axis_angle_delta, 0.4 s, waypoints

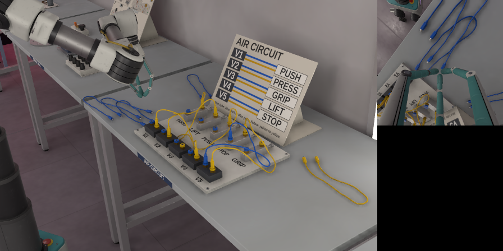R 464 -360 79, -4 -13 -99, 96 -27 0, 6, tips 0 -11 198, 8 4 197, -7 4 197. Base. Camera -1042 -1351 902, 78 41 -48, 43 -90 -7

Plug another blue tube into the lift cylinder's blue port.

position: -4.1 0.9 -7.4; rotation: 0.01 0.01 -1.00 12.3; gripper: 1.6; thumb: 0.0 -0.3 0.1; index: 0.5 0.3 0.2; middle: -0.5 0.3 0.2
